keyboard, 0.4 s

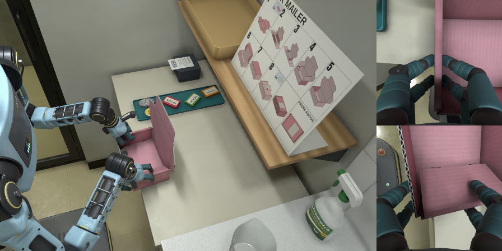R -124 1055 586, 18 94 30, 92 -27 29, 82, tips 18 -46 131, 19 53 130, -19 45 131, -19 -45 131. L -185 1055 776, 35 93 14, 38 -1 -92, 3, tips 19 8 130, 19 -11 131, -19 -12 130, -19 8 131. Base. Camera 1906, 4 78 63, 100 -6 0

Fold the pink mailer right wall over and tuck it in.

R> d1 f2 w1 k1 x7 index 0 -3 0 middle 0 2 0 ring 0 -1 0 L> d1 r3 w1 x3
